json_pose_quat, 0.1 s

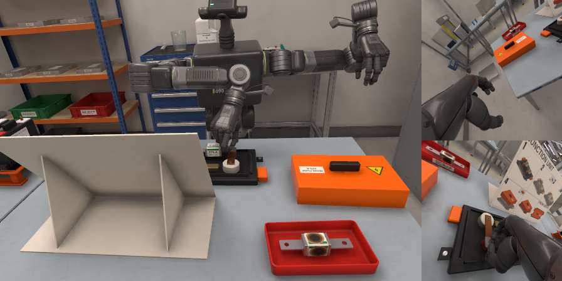R 513 -15 49, 1 0 -100, 86 -50 1, 2, tips 17 34 106, 19 57 107, 7 45 62, -10 43 56, -22 42 51. L 335 443 192, 0 0 -100, -100 0 0, 58, tips 15 -10 124, 24 -83 125, 7 -83 125, -10 -41 66, -21 -39 59. Base. Camera 1243 -34 467, -89 -5 -46, -1 100 -8
{"right": {"position": [0.513, -0.015, 0.049], "rotation": [0.003, 0.867, 0.499, 0.002], "gripper": 0.002, "thumb": [0.017, 0.034, 0.106], "index": [0.019, 0.057, 0.107], "middle": [0.007, 0.045, 0.062], "ring": [-0.010, 0.043, 0.056], "little": [-0.022, 0.042, 0.051]}, "left": {"position": [0.335, 0.443, 0.192], "rotation": [0.001, 0.708, -0.706, 0.001], "gripper": 0.058, "thumb": [0.015, -0.010, 0.124], "index": [0.024, -0.083, 0.125], "middle": [0.007, -0.083, 0.125], "ring": [-0.010, -0.041, 0.066], "little": [-0.021, -0.039, 0.059]}, "base": [0.000, 0.000, 0.000]}

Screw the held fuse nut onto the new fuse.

{"right": {"position": [0.514, -0.016, 0.049], "gripper": 0.000, "thumb": [0.018, 0.039, 0.104], "index": [0.019, 0.053, 0.105], "middle": [0.007, 0.044, 0.063], "little": [-0.021, 0.041, 0.051]}, "left": {"gripper": 0.059, "thumb": [0.016, -0.010, 0.124], "index": [0.024, -0.084, 0.125]}}
